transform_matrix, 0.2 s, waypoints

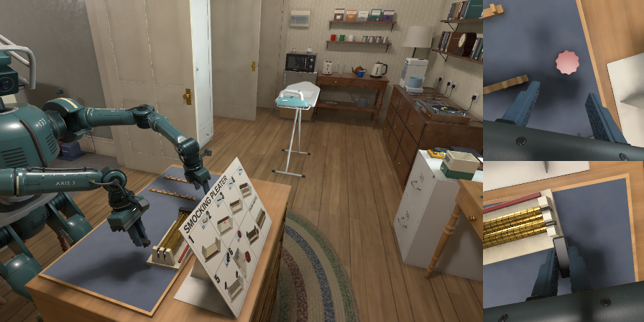R 592 -84 948, 26 2 -97, 6 -100 0, 15. L 633 254 926, 12 21 -97, 87 -49 0, 62. Base. Camera 1064 -587 1534, -27 85 -45, 95 32 2
right matrix: 0.965 0.058 0.256 0.592 0.056 -0.998 0.015 -0.084 0.256 0.000 -0.967 0.948; gripper: 0.015
left matrix: 0.473 0.874 0.116 0.633 0.847 -0.487 0.215 0.254 0.244 -0.004 -0.970 0.926; gripper: 0.062
base: 0.000 0.000 0.000

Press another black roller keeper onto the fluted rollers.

right matrix: 0.959 0.105 0.262 0.611 0.102 -0.994 0.026 -0.075 0.263 0.002 -0.965 0.948; gripper: 0.000
left matrix: 0.473 0.874 0.115 0.633 0.847 -0.486 0.215 0.254 0.244 -0.004 -0.970 0.926
